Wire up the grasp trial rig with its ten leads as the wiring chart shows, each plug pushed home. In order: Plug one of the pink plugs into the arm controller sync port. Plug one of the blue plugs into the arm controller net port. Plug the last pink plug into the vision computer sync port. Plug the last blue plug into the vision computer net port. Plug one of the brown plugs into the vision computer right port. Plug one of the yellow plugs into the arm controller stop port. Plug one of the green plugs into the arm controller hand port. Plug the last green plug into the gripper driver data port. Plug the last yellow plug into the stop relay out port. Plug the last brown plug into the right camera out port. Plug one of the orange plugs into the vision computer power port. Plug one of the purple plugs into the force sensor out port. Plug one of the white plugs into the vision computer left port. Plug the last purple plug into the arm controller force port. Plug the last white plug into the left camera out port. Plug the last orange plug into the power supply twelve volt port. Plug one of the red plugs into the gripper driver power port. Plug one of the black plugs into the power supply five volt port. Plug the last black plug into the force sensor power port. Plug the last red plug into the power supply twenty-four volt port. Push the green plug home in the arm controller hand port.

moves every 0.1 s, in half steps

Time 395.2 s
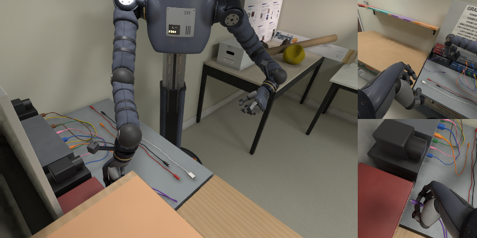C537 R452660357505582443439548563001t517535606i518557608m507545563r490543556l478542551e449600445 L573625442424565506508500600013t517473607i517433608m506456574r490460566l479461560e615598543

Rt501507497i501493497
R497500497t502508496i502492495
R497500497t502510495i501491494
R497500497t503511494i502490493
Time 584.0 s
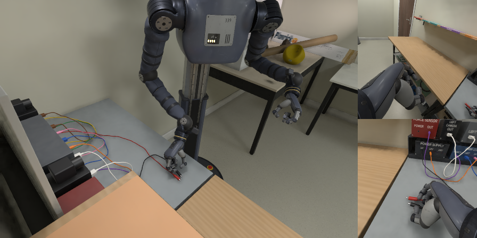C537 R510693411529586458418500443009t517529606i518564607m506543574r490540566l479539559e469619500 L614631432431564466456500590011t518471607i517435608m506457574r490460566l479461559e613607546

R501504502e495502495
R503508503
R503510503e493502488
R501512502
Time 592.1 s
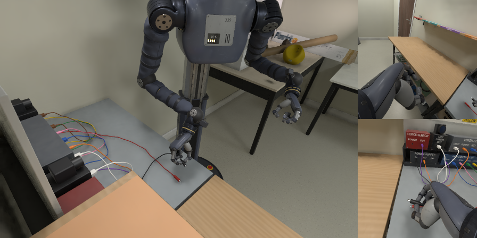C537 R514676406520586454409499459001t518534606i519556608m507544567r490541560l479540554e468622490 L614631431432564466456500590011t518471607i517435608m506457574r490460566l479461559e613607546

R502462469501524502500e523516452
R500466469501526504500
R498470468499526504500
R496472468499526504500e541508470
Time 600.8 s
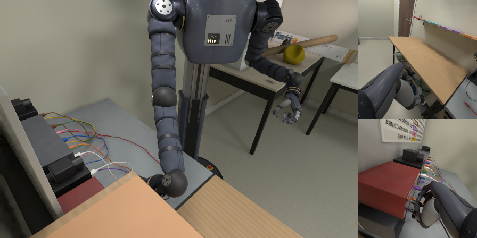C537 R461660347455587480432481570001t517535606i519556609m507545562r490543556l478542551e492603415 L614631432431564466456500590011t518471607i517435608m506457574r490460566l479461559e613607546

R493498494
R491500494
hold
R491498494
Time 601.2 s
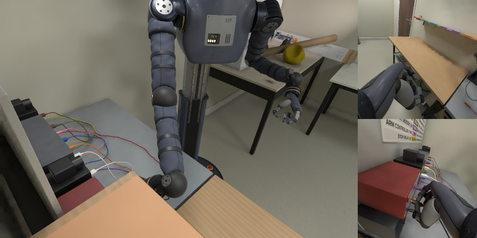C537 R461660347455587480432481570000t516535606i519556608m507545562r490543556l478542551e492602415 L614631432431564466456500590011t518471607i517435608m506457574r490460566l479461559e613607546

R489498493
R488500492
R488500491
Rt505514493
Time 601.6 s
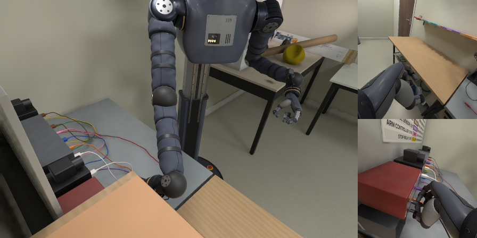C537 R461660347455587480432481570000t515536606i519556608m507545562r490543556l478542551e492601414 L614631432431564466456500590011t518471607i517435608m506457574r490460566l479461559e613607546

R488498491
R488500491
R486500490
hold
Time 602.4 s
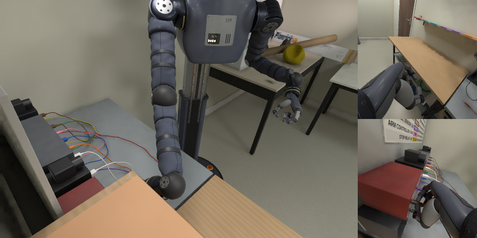C537 R460660346455587480432481570000t515536606i519556608m507545562r490543556l478542551e492600413 L614632432431564466456500590011t518471607i517435608m506457574r490460566l479461559e613607546

hold
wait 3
R488500491t506514493
hold
R486500490
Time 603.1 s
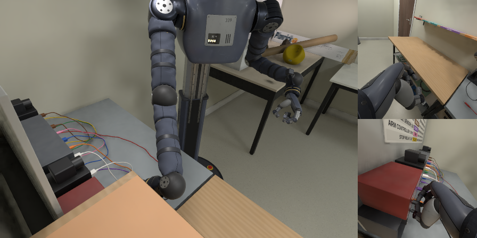C537 R460660346455587480432481570000t516535606i519556608m507545562r490543556l478542551e492600412 L614631432431564466456500590011t518471607i517435608m506457574r490460566l479461559e613607546

R486502490
hold
hold
hold
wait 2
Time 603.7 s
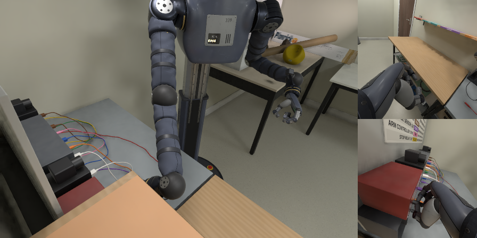C537 R460660346455587480432481571000t516535606i519556608m507545562r490543556l478542551e492600412 L614631432431564466456500590011t518471607i517435608m506457574r490460566l479461559e613607546

R489500495
R494500498
R498500501
R501500504
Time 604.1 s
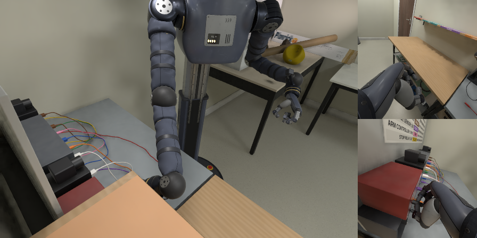C537 R460660346455587480432481570000t517535606i519556608m507545562r490543556l478542551e492601414 L614632431431564466456500590011t518471607i517435608m506457574r490460566l479461559e613607546

R502500507
R502500509
R502500507
hold
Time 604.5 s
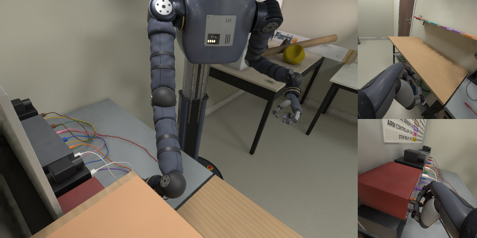C537 R460660346455587480431481570001t519535607i519555608m507545562r490543556l478542551e492602415 L614632431432564466456500590011t518471607i517435608m506457574r490460566l479461559e613607546

hold
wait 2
R501500504t502508496i501493496
R499500502t499500500i500499500
Rt500498500i500501500
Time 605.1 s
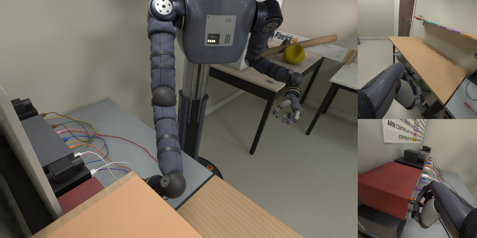C537 R460660346455587480432481570001t518534607i519555609m507545562r490543556l478542551e492602414 L614631431431564466456500590011t518471607i517435608m506457574r490460566l479461559e613607546

Rt500497500i500503500
Rt501496501i500504499
Rt500493500i499509499m500499503r500499502l500499501
Rt499493500m500499506r500500504l500500503
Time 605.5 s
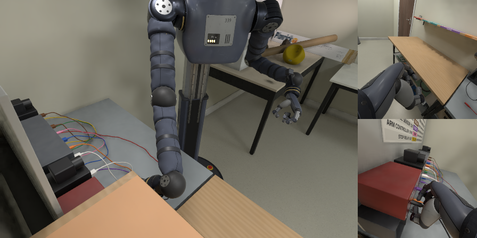C537 R460660347455587480432481571011t519528607i518562608m507545564r490543557l478541552e492602414 L614631431432564466456500590011t518471607i517435608m506457574r490460566l479461559e613607546

Rt499498499i499505500r500499504l500499504
R501498502t499502499m500500506
R504496507t500504499m500500505r500497504l501498505
R511494513501500502500t500502500m500499505r500498504l501498503
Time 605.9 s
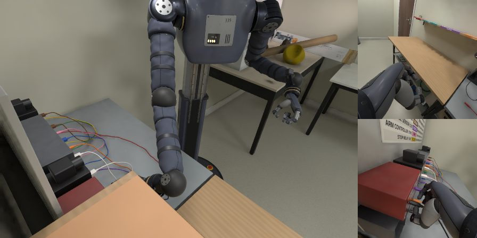C537 R461659348455587480432481571011t518528606i518565608m507544572r490541562l478540557e492603416 L614631431431564466456500590011t518471607i517435608m506457574r490460566l479461559e613607546

R519488520503500503500r500499504l501499503
R526484526505498504500r500500502l500500502
R535482532503496503500r500500502
R541480538501492502500
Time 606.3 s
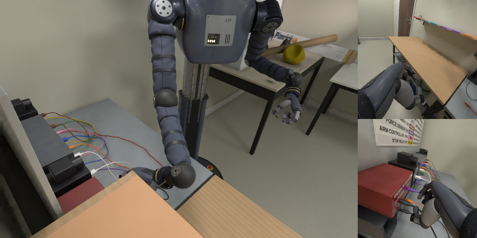C537 R467656354454587481431478568010t518529607i517565608m507543574r490540565l478539560e493608422 L614632431431564466456500590011t518471607i517435608m506457574r490460566l479461559e613607546

R543480541500488500500
R542482543501486498500e517536561
R542486545499484498500
R541492547497480497500
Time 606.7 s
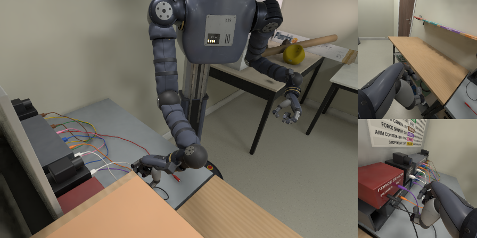C537 R477652363458587475422480560010t518529607i517565608m507543574r490540566l478539560e496616435 L614632431431564466456500590011t518471607i517435608m506457574r490460566l479461559e613607546

R541496547497474497500
R542498545497472495500
R538502542495470495500e484522566
R535504539495470495500
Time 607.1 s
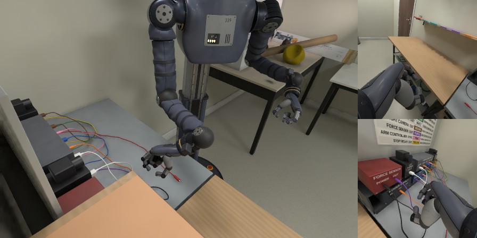C537 R486652373468588464411484542010t518529607i517565608m507543574r490540566l478539560e494623451 L614631432431564466456500590011t518471607i517435608m506457574r490460566l479461559e613607546

R533508538495470495500
R532510536495470495500
R528512535495470495500
R526514534497470495500e467506553
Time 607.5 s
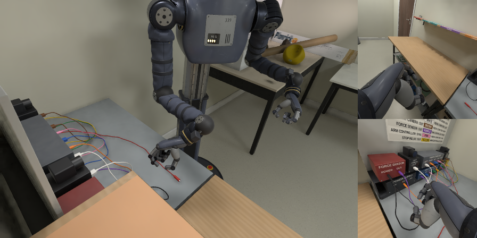C537 R493654380481587455403490521010t518529607i517565608m507543574r490540566l478539560e489625464 L614632431431564466456500590011t518471607i517435608m506457574r490460566l479461559e613607546

R522516533497470495500e453504543
R519518528497470495500
R518524526497470495500
R518528526499470496500
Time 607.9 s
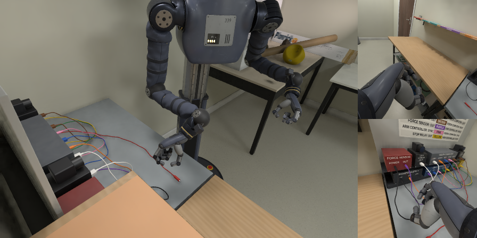C537 R498659386495587451400493498010t518529607i517565608m507543574r490540566l478539560e480626474 L614631431431564466456500590011t518471607i517435608m506457574r490460566l479461559e613607546

R516528525499470496500
R514528525499470496500
R512528526500470494500
R512528526500468494500
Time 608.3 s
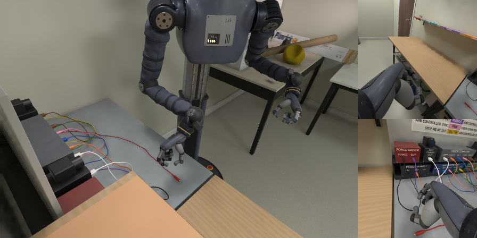C537 R502665392510587451403497475010t518529607i517565608m507543574r490540566l478539560e471624482 L614631431431564466456500590011t518471607i517435608m506457574r490460566l479461559e613607546

R514530525499468496500
R514532525499470496500
R512534524499470496500
R512536524499468496500
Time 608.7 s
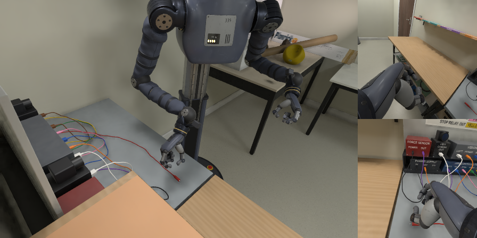C537 R505672397523586454412499453010t518529607i517565608m507543574r490540566l478539560e461621487 L614631432431564466456500590011t518471607i517435608m506457574r490460566l479461559e613607546

R510544524499468498500
R507550521501470498500
R506556516501472498500
R503558513500476500500
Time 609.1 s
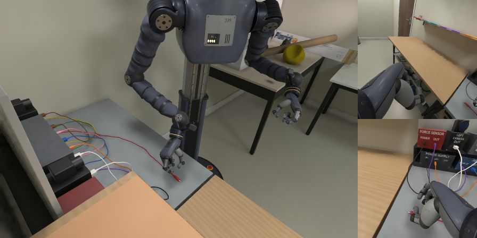C537 R507684402534586461424500435010t518529607i517565608m507543574r490540566l478539560e453618488 L614631432432564466456500590011t518471607i517435608m506457574r490460566l479461559e613607546

R500552508500484500500e487496488
R499542504500490500500
R499532502
R502522501
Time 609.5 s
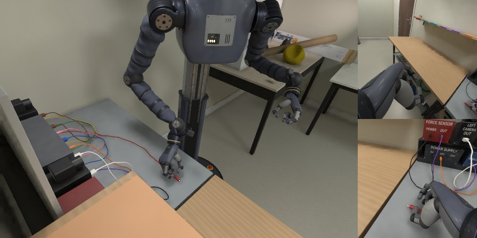C537 R507692403536586463428500430010t518529607i517565608m507543574r490540566l478539560e453618486 L614631431432564466456500590011t518471607i517435608m506457574r490460566l479461559e613607546

R502510501
hold
R500500500
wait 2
R500500500
R501504502
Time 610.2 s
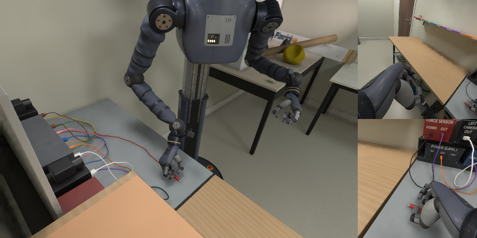C537 R508693403536586463428500430010t518529607i517565608m507543574r490540566l478539560e453618486 L614631431432564466456500590011t518471607i517435608m506457574r490460566l479461559e613607546

R503506505
R504508507
R503508505
R499510502
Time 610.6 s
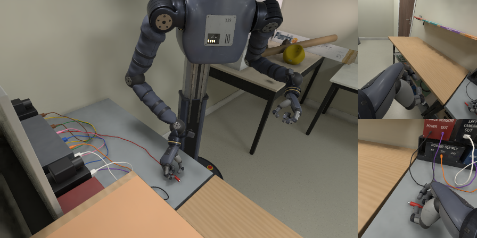C537 R508695404536586463428500430010t518529607i517565608m507543574r490540566l478539560e454618486 L614631432432564466456500590011t518471607i517435608m506457574r490460566l479461559e613607546

R500510500
R500510500
R500510500
R500508500
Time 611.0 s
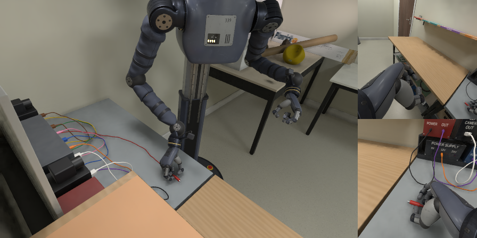C537 R508697404536586463428500430010t518529607i517565608m507543574r490540566l478539560e455619486 L614631431432564466456500590011t518471607i517435608m506457574r490460566l479461559e613607546

R500506500
R501504498
R501504498
R500504500
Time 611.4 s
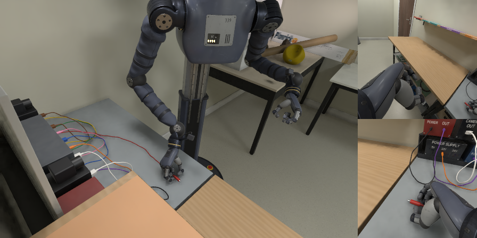C537 R508698404536586463428500430010t518529607i517565608m507543574r490540566l478539560e456619486 L614631431432564466456500590011t518471607i517435608m506457574r490460566l479461559e613607546

R500504500
R500504500
R500504500
R498502499
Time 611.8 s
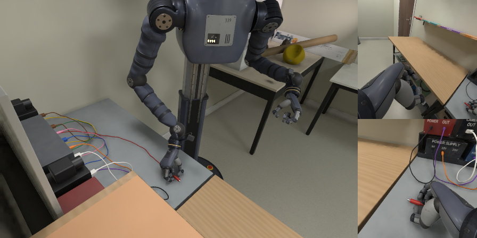C537 R508699404536586463428500430010t518529607i517565608m507543574r490540566l478539560e457619485 L614631432432564466456500590011t518471607i517435608m506457574r490460566l479461559e613607546

R498502499
R500504500
R500500500
Rt499500500
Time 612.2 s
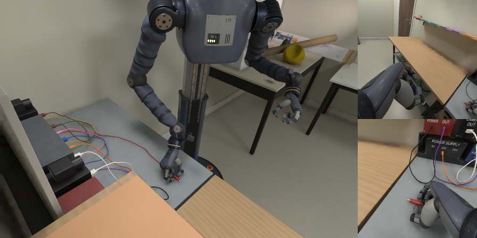C537 R508699404536586463428500430010t518529606i517565608m507543574r490540566l478539560e457619485 L614631432432564466456500590011t518471607i517435608m506457574r490460566l479461559e613607546

hold
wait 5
R500502500t500501500i500499500
Rt500505500i501495500
hold
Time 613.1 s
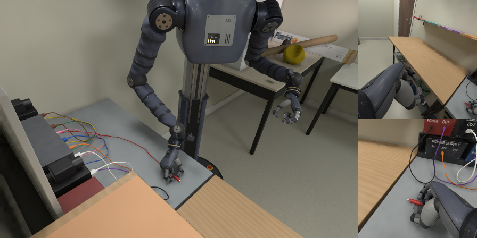C537 R508699404536586463428500430008t518530606i518564608m507543574r490540566l478539560e457619485 L614631432431564466456500590011t518471607i517435608m506457574r490460566l479461559e613607546

Ri501495500
Ri500495500
R500502500i500495500
Rt499502500i500495500
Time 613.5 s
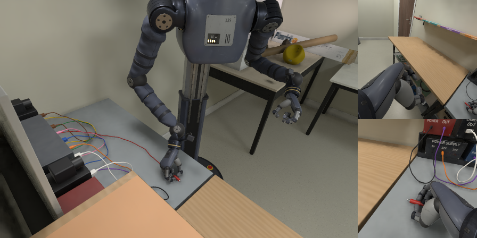C537 R508699404536586463428500430002t518534606i518558608m507543574r490540566l478539560e457619485 L614631432431564466456500590011t518471607i517435608m506457574r490460566l479461559e613607546

Rt500500499i501498499
Rt500503498i501496498m500500498r500500498l501500498
Rt500505498i501495498m500500497r500500497
Rm500500497l501500497
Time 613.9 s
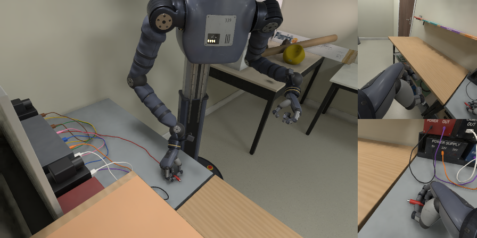C537 R508700404536586463428500430001t518534606i519556607m507543572r490540564l479539558e457619485 L614631432431564466456500590011t518471607i517435608m506457574r490460566l479461559e613607546

Rm500500497r500500497
Rm500500497r500500497l501500497
R500500500m500500497
R500496500m500500497r500500497l500500498
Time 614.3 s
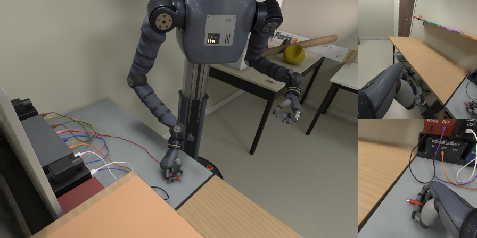C537 R508699404536586463428500430000t518534606i519556608m507543568r490540561l479539555e457619485 L614631432432564466456500590011t518471607i517435608m506457574r490460566l479461559e613607546

R500490500t500504498m500500497l500500498
R498480499t500502499i500497498r500501498l500501498
R496470499m500501500l500501499
R493462502500506500500r499502500l500501500
